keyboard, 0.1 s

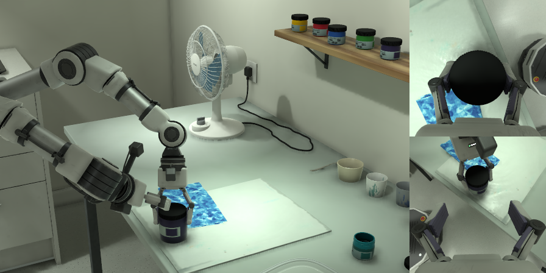R -143 636 1191, 33 61 72, 91 0 -41, 96. L -94 751 1299, -2 91 -41, -100 0 4, 70. Camera 806, -1 37 93, 100 2 0

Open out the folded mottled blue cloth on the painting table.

L> x8
